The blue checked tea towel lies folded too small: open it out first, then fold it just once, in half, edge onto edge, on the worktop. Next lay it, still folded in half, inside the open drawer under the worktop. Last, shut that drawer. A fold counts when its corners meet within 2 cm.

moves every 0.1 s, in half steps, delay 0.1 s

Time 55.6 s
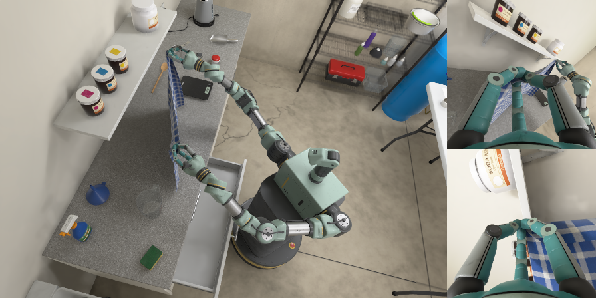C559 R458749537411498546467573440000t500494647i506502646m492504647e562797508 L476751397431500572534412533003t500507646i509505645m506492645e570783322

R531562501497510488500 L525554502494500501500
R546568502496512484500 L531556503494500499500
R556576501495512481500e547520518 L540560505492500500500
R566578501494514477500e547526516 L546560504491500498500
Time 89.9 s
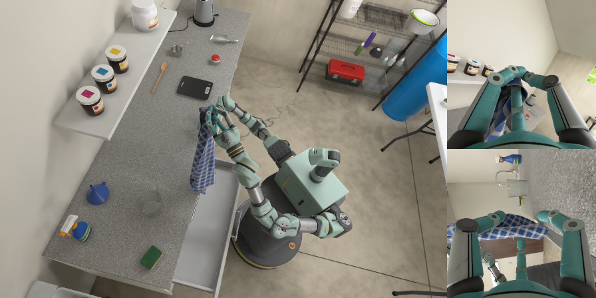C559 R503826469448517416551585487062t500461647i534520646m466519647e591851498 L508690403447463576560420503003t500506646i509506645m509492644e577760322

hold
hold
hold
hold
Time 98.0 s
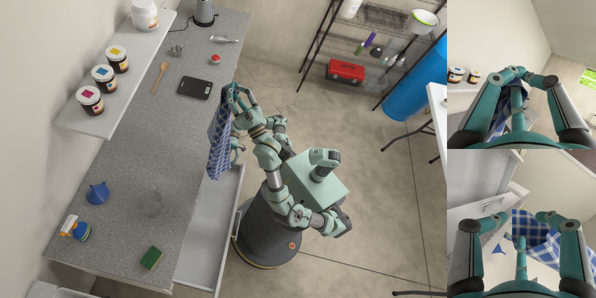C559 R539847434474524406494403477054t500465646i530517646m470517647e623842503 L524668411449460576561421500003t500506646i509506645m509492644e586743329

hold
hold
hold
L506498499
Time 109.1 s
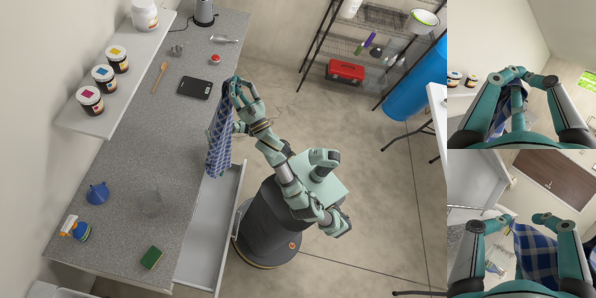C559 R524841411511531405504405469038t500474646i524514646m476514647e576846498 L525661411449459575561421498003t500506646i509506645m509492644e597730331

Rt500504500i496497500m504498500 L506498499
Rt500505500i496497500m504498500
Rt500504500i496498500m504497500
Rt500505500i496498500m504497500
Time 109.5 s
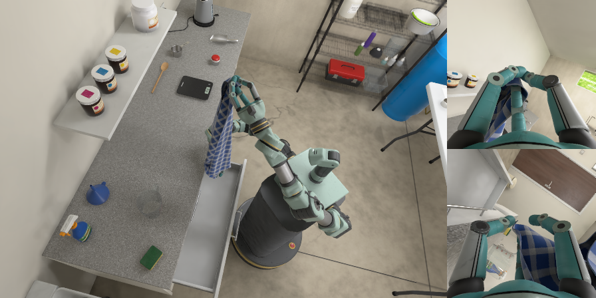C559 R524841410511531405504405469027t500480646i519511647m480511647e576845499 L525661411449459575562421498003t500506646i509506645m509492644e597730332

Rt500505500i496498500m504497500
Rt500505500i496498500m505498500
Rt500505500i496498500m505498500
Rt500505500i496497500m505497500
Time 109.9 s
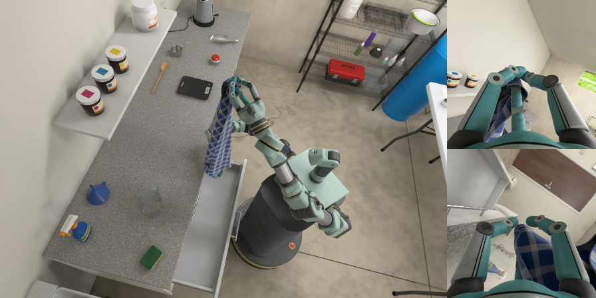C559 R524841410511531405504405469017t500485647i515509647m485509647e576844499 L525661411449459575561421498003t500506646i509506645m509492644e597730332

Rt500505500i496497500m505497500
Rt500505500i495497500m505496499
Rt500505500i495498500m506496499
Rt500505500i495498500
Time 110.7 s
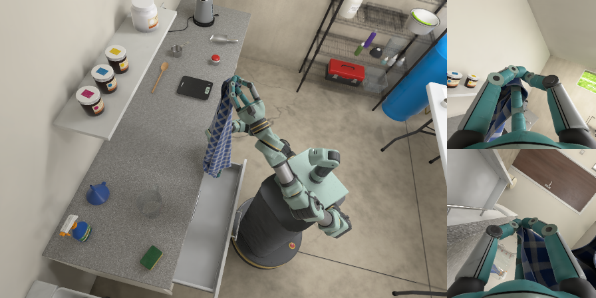C559 R524841410511531405504405469002t500494648i507504648m490507649e576845499 L525661411449459575561421498003t500506646i510506645m509492644e597730332

Rt500505498i496498498m506496497
Rt500516491i483491487m520488487
Rt500526483i472484475m531481475
Rt500531477i465480465m537477465
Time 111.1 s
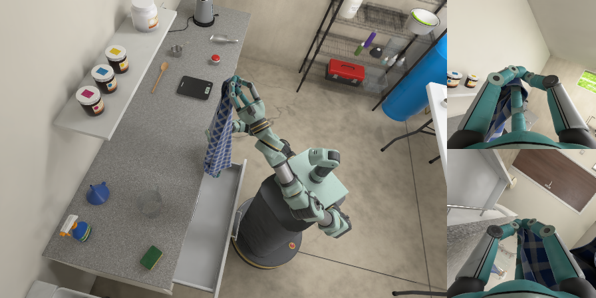C559 R524841410511531405504405469000t500495648i506503648m490507648e576845499 L525661411449459575561421498003t500506646i510506645m509492644e597730332

Ri466480466m537477466
hold
Rm536478467
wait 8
R507490523501504506500 L503498497
R511480549503508514500 L501500498
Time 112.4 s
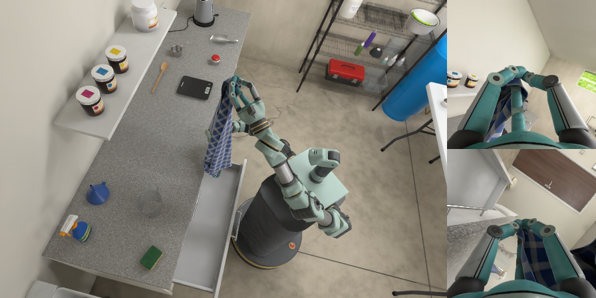C559 R524841410511531405504405469000t500495647i506503647m490507648e576845499 L525661411449459575561421498003t500506646i510506645m509492644e597730332

R517470582505514521500 L501502496
R522464602508516527500e577498521 L501506496
R526460617509518529500e584500517 L499508494498500500500
R527456623510520533500e584498515 L496510493
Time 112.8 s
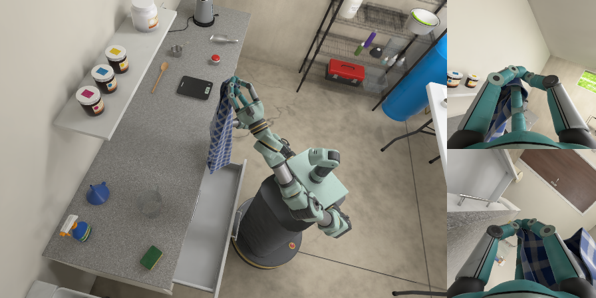C559 R526837424499534406512407466000t500495647i505503647m490507648e585844503 L524662410449459575561421498004t500506646i510506645m509492644e596731331

R525452626512522532500e579492514 L492512492498500499500
R523448624514522534500e571486514 L490516492
R523440622518522535500e561478514 L488522493498500499500
R520436621520522534500e553472516 L486526493498500499500
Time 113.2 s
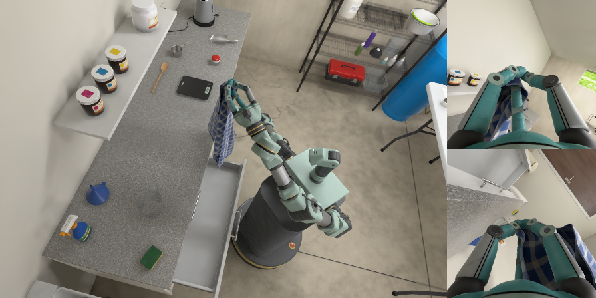C559 R529830445481539410524413457000t500495647i505503647m490507648e599843505 L522665409449460576561421499004t500506646i510506645m509492644e595732330

R520432619522524534500e544472514 L486530491497498497500
R519430617522524534500e538472514 L484530492497498497500
R521430616523524536500e533474511 L484532492495498497500
R521432616523524536500e529476510 L484532492
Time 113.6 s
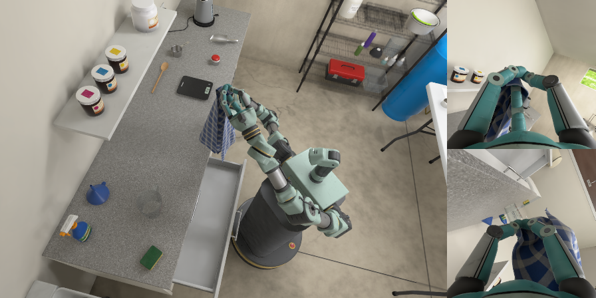C559 R532819465461544419534425443000t500495647i505503647m490507648e608839507 L518670408448462576560420501004t500506646i510506645m509492644e593734328

R521432616523524536500e523478509 L484532492496500499500
R519432617524524533500e514478509 L484534492495500497500
R517430615526524533500 L482540492495498497500
R517428615528522532500 L480548492495498495500
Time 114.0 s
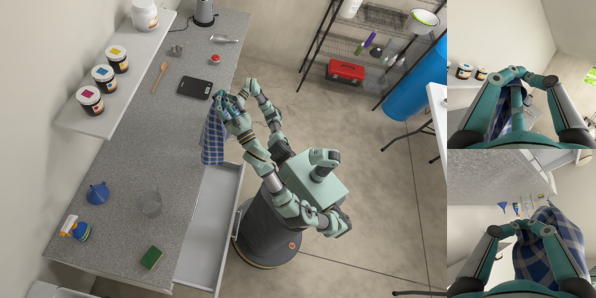C559 R534808485441545432538441429000t500495647i505503647m490507648e612835509 L515676407447465577559419503004t500506646i510506645m509492644e591737326

R514426612532520530500 L475562491495496495500
R512426612533518527500 L473570490493496496500
R510426611537518526500e478452520 L471580490493496496500
R509426609539516526500t500530478e469454518 L471584490490496494500
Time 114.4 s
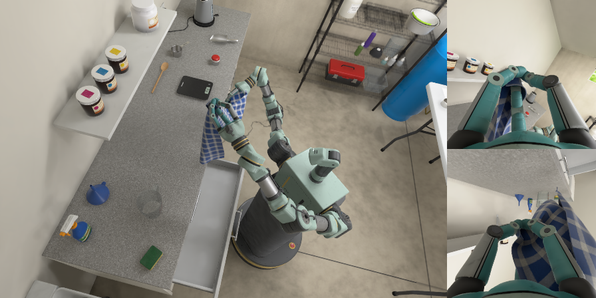C559 R536796505427544448537462415000t500495647i505503647m490507648e613828512 L510687406444469577556418507004t500506646i510506645m509492643e589740321

R507426609539516526500 L471588490492494494500
R507426607538516524500 L471586490490494494500m522526471
R507428607538516524500 L471588492490494494500
R508430603540516521500 L471588492490496492500
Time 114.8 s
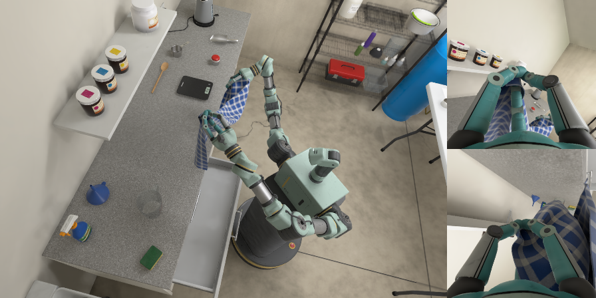C559 R536784524417543464533487407000t500495647i505504647m490507648e608819515 L504702405441475577553416513004t500506646i510506645m509492643e587744316

R507434599542516521500 L471590492490496492500
R505438591543516517500 L473592492490496492500
R503442583544514514500 L473594492490496492500
R502446578546512512500e462456503 L475594491489496490500
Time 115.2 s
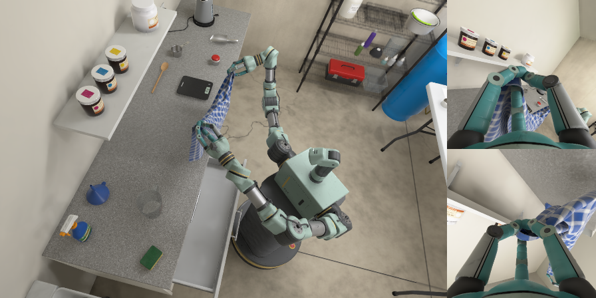C559 R537774541410540481526513404000t500495647i505504647m490507648e602811516 L498718404438482576549415519004t500506646i510506645m509492643e585749313

R503450573548512511500 L475592491489496490500
R502452571545512510500 L477590491488496491500
R503454565544512510500 L480582492488498491500
R501460557537510508500 L482574494490498492500
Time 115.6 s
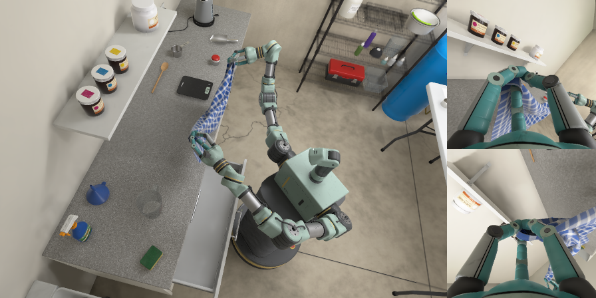C559 R537766553407537497518539410000t500496647i505504647m490507648e596803517 L493734402436490576544414526004t500506646i510507645m509492643e583753311

R501468547532510507500 L485564495492498494500
R503474538526508504500 L489552496493498496500
R504482524517506504500 L495532497
R505488513
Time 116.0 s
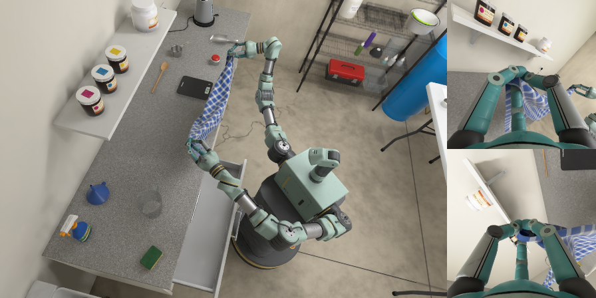C559 R536761562406533507513555417000t500496647i505504647m490507648e591798517 L490745402435496576540414530004t500506646i510507645m509492643e581756310

hold
hold
hold
hold
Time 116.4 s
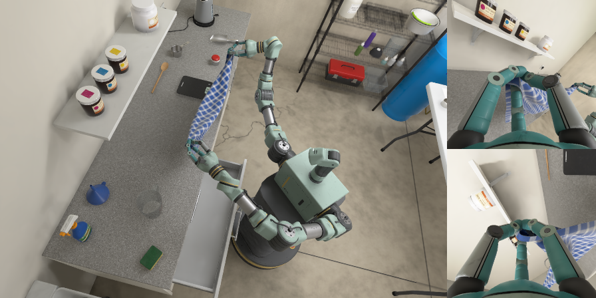C559 R536760563406532509512557419000t500496647i505504647m490507648e590797517 L490746402435497576540414531004t500506646i510507645m510492643e581757310

hold
L504496499
L502496500
hold
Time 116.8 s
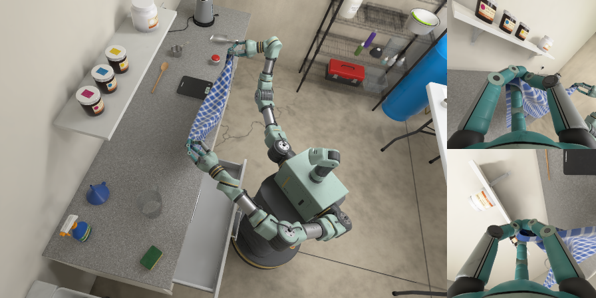C559 R536760563406532509512557419000t500496647i505504647m490507648e590797517 L490746402435497576540414531004t500505646i510507645m510492643e581757310

hold
hold
hold
hold
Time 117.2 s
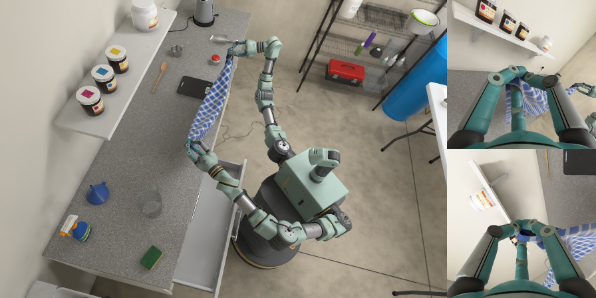C559 R536760563406532509512557419000t500496647i505504647m490507648e590797517 L489746402435497576540414531004t500505646i510507645m510492643e581757310

hold
hold
hold
hold
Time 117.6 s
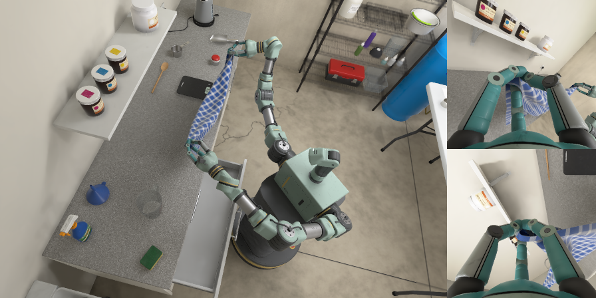C559 R536760563406532509512557419000t500496647i505504647m490507648e590797517 L490746402435497576540414531004t500505646i510507645m510492643e581757310

hold
hold
hold
hold
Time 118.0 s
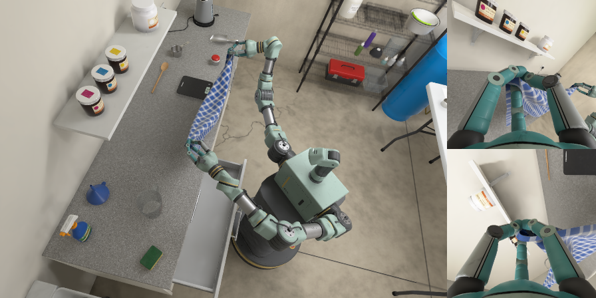C559 R536760563406532509512557419000t500496647i505504647m490507648e590797517 L490746402435497576540414531004t500505646i510507645m510492643e581757310

hold
hold
hold
hold
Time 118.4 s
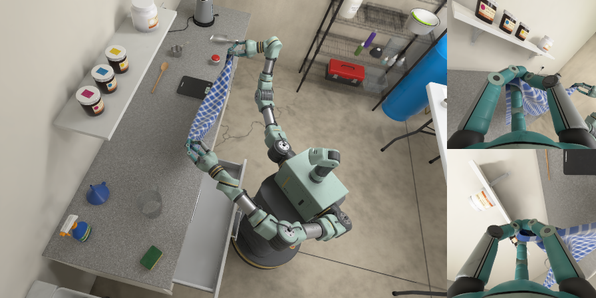C559 R536760563406532509512557419000t500496647i505504647m490507648e590797517 L490746402435497576540414531004t500505646i510507645m510492643e581757310

hold
hold
hold
hold
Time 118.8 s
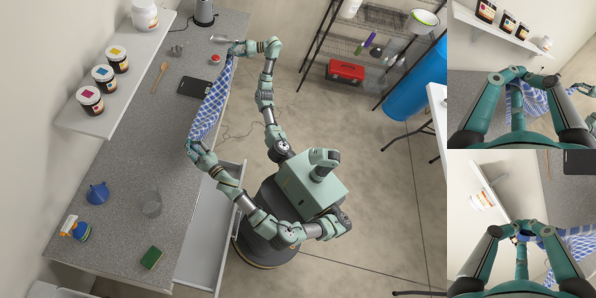C559 R536760563406532509512557419000t500496647i505504647m490507648e590797517 L490746402435497576540414531004t500505646i510507645m510492643e581757310

hold
R482506500507502496500 L501508498500500498500
R460516503515506492500 L495520497500498498500
R429530504522510487500 L488538495497498497500
R412540502523512484500e416532477 L484550493495498497500
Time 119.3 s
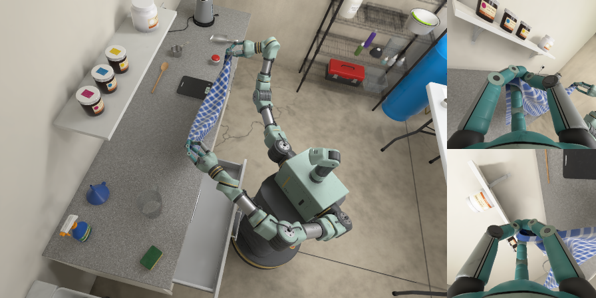C559 R532762563407534512512560421000t500496647i505504647m490507648e587798516 L489748401434498575539414531004t500505646i510507645m510492643e581758310

R403550498525512484500e429544478 L482560492495498495500
R404556494523510484500e461552484 L484566492494498493500
R409564491520508487500e483558490 L486568493492498494500
R411572488518506488500 L488572493492498494500
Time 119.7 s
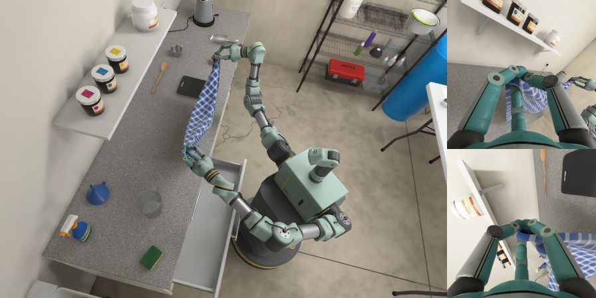C559 R516771564411540523513569429000t500496647i505504647m490507648e575805513 L485759400433502575536413534004t500505645i510507645m510492643e579762310

R412580486514504489500 L486576493492498494500
R410582482514504489500 L484578492492498494500
R410582482514502489500 L484580493492498492500
R410582482514502489500 L484582493492498492500t500484487i467502476m514524477
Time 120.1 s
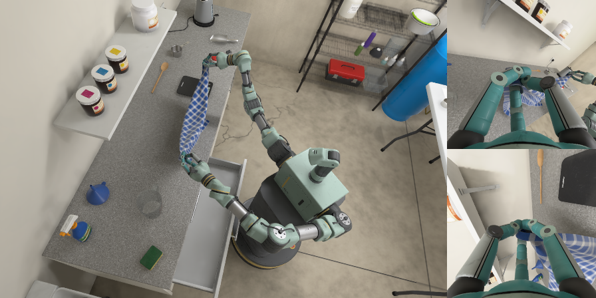C559 R500784562415544530516574435000t500496647i505504647m490507648e576814512 L482772399433508574532414539009t500496641i504515640m517493638e577767310

R413582481512502489500e494526491 L486584493492500492500t500485489i470500479m512524480
R415584481510502491500e489524490 L488586493492500492500t500485489i469501478m513524480
R417584478508500492500 L492592494491502490500t500484489i465503474m513524479
R419586478509500494500 L497596495491502488500
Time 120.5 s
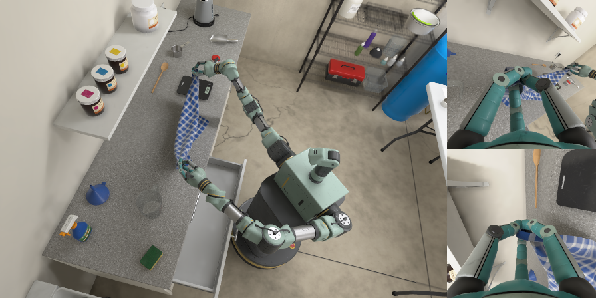C559 R483800559419547534520578441000t500496647i505504647m490507648e576820510 L479789398434516573527414543012t500493641i505514642m518493638e574776311

R423588477507498494500 L499600494492502485500i464503473
R425590477505498495500e484508492 L499602494492502485500i464503472
R425590477505496495500e475504489 L499604496492502485500t500485488
R425590477505496495500e466500487 L499606496492504485500
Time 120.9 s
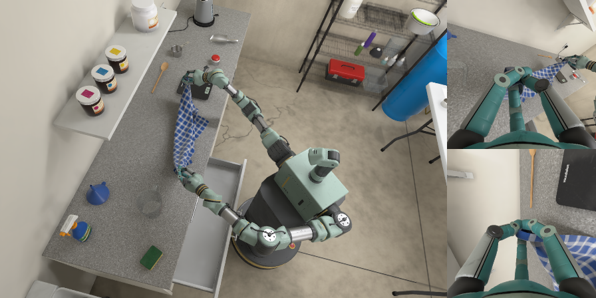C559 R471814556420548535523579443000t500496647i505504647m490507648e575821510 L478804397436523573522414546012t500492641i505514643m518492638e572782311

R427592476507496494500e464496488 L499606496492504483500
R431592477 L501606496494504483500
R438590480507496496500 L503600495494502483500
R448588481507496496500 L505592497496502482500t500485487
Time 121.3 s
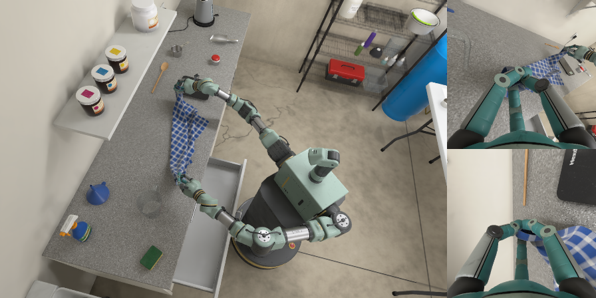C559 R458830552421550536526580446000t500496647i505504647m490507648e570821508 L477823397440532573515414550012t500492641i505514643m518492638e571793313

R461578484507496496500e469488489 L506580499496502484500
R473568488505496497500e470496486 L508568498497500486500
R481556490506496499500 L506556499497500488500
R486544491506496499500 L506544499498500490500i465503472
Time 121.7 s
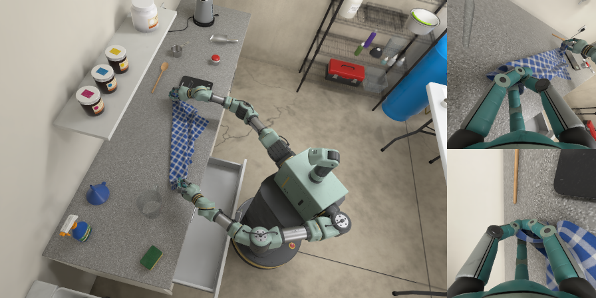C559 R451844550421550536529582450000t500496647i505504647m490507648e565819506 L477837396444539573508414551013t500492641i504515643m518492638e570801316

R494530493 L506528499501500494500t500485488
L506512499
hold
hold
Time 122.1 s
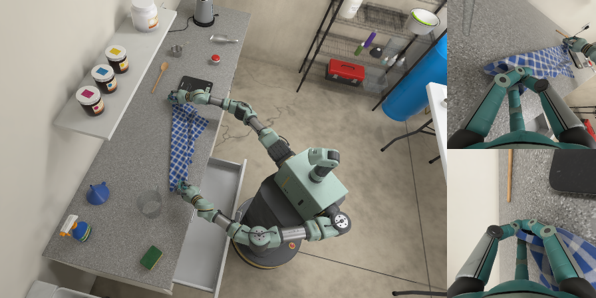C559 R449849549421550536530583453000t500496647i505504647m490507648e563820505 L478842396445541573504414551013t500492641i504515643m518492638e570805317

hold
hold
hold
R505494497
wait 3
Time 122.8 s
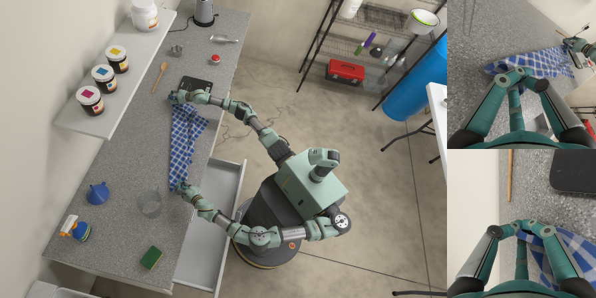C559 R449849549421550536530583453000t500496647i505504647m490507648e563820505 L478842396445541573504414551013t500492641i504514642m518492638e570805317

Rt500529479i467480467
Rt500519486i476485478m527483478
R503494497t500495496i499498493m505496493
Rt500479500i519510499m485508499
Rt500475500i523514500m482511499
Rt500476501i523514502m481512501
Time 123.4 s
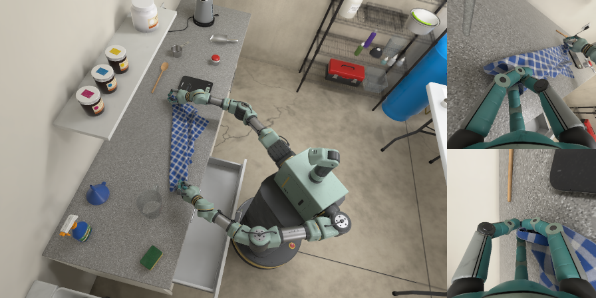C559 R449849549421550536530583453017t500483646i513507645m485509645e563820505 L478842396445541573504414551013t500492641i504515643m519492638e570805317

Rt500489500i511506501m491505500
Rt500497501i503501501
Rm500500501
R505494497t500501500
R505492497
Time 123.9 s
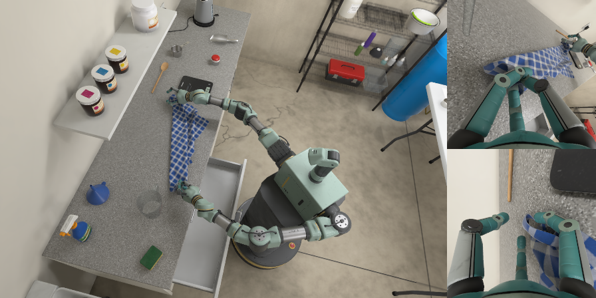C559 R449849549421550536530583453049t500467647i528516647m471517647e563820505 L478842396445541573504414551013t500491641i504515643m518492638e570805317

R505490497
R506488499
R506486499
R505482497
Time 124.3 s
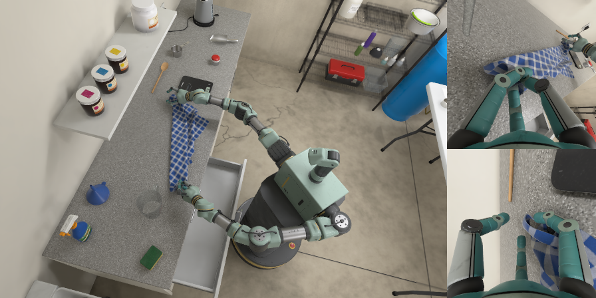C559 R449848549421550536530583453049t500468646i528516647m472516647e563819505 L478842396445541573504414551013t500492641i504515642m519492638e570805317

R511468495 Lt500485487
R521450493500500498500
R540438485499500494500e525506509
R560436474500500490500e536514512
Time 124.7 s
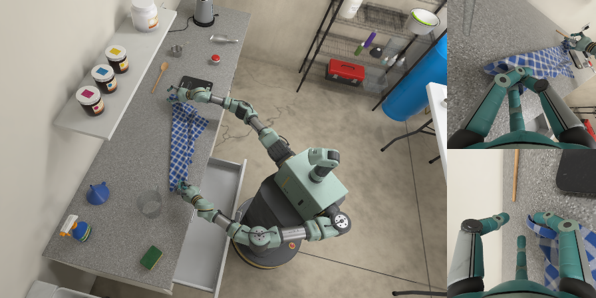C559 R450843549421550536531582452049t500468646i528516647m472516647e564819506 L478842396445541573504414551013t500491641i504515643m519492638e570805317

R582444456502500483500e546524514
R598450444503500479500e553522514
R608456434504500474500e553516514
R611462429504500472500e548508513
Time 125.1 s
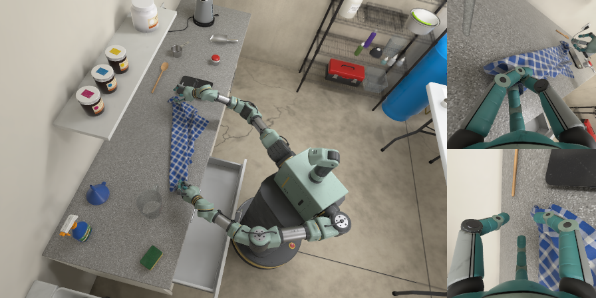C559 R463834541426557536539580453049t500468646i528516647m472517647e572823508 L478842396445541573504414551013t500491641i504515643m519492638e570805317

R612474424504500472500e546502514
R611488420502500473500e546504512
R610502419501500477500e550506511
R608514417501500479500e554506510
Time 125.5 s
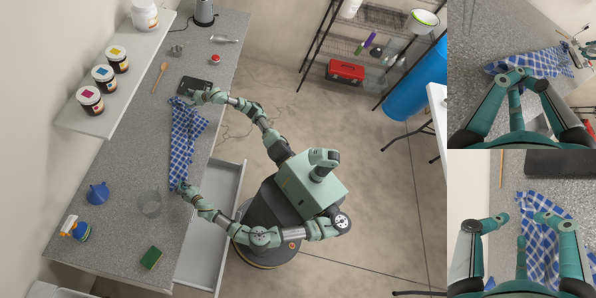C559 R482831529435566538550574455049t500468646i528516647m472517647e581824511 L478842396445541573504414551013t500492641i504515642m519492638e570805317

R606522418500498482500e556502509
R604526418500498484500e556496509
R597524422498498484500e549492509
R588524428499500486500e543486508
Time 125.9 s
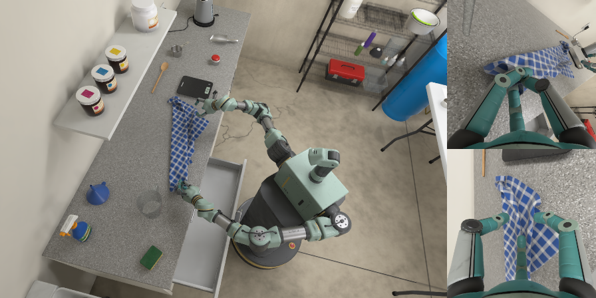C559 R499835516442572538557569456049t500468646i528516647m472517647e591825512 L478842396445541573504414551013t500492641i504515642m519492638e570805317

R576520439499500488500e535482508
R564516448500500490500e529480508
R545510465498500492500e518486506
hold
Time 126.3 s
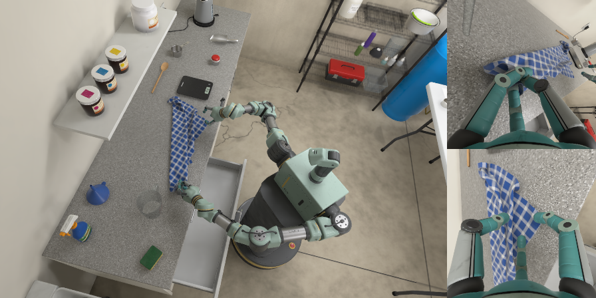C559 R511838506446575538561566456049t500468646i528516647m472517647e599823514 L478842396445541573504414551013t500491641i504515642m519492638e570805318

hold
hold
hold
hold
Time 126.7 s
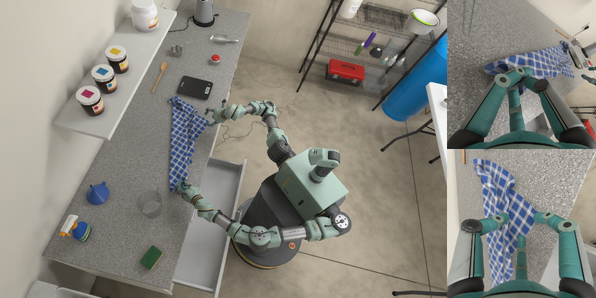C559 R513839504447576537562564456049t500468646i528516647m472517647e600822514 L478842396445541573504414551013t500491641i504515642m519492638e570805318

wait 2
R502498500
R500498500
hold
R502496500
hold
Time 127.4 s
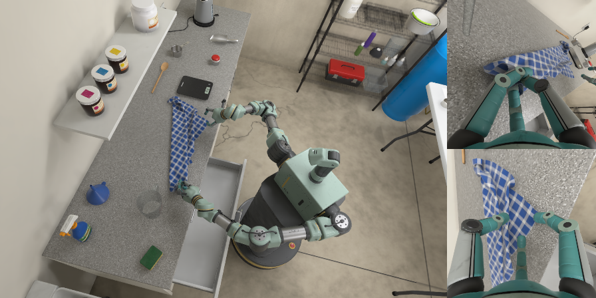C559 R513839504448577537562564456049t500468646i528516647m472517647e600822514 L478842396445541573504414551014t500491641i504515642m519492637e570805318

hold
R488518501500496500500
R469538501500494500500
R455558500500492500500e476540485
R452560499500492500500e474542484
R463552499
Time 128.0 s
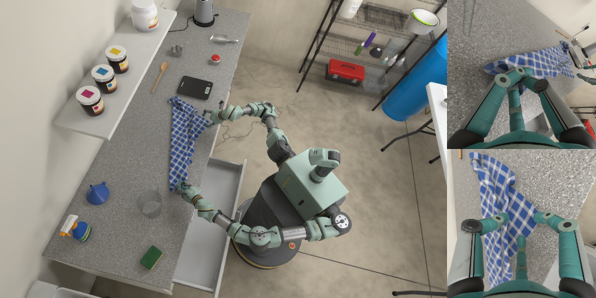C559 R508844505447577536564564457049t500468646i528516647m472517647e598825513 L478842396445541573504414551014t500491641i504515642m519492638e570805318

R477540499500496502500
R492528500
R500520498
hold
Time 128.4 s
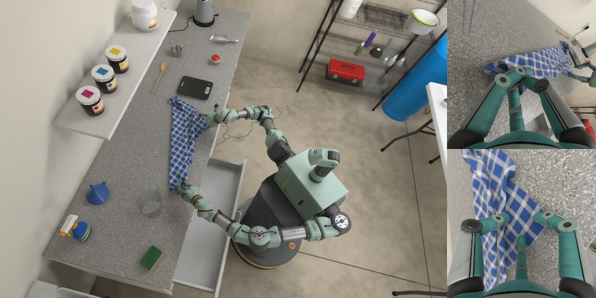C559 R503852505446577535565564459049t500468646i528516647m472517647e596830511 L478842396445541573504414551013t500492641i504515642m519492638e570805318

Rm500501500
R502504501i500503500
R502504501m500503500
Ri500504501m499504501
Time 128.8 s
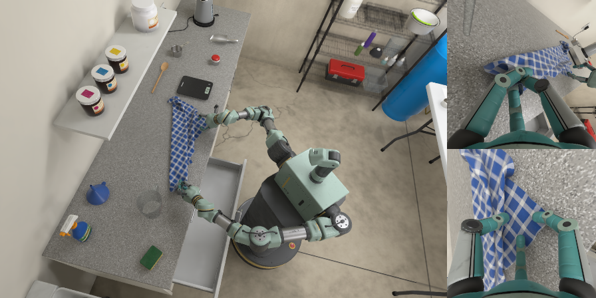C559 R503853504445576535564565459046t500468646i528513646m473513646e596831511 L478842396445541573504414551014t500491641i504515642m519492637e570805318

Ri500505501
Rt500503500i497503501m502502501
R506502499t500504500i496501501m504500501
R508502498t500504500i496500501
R510502498t500504500i496500500m504500500
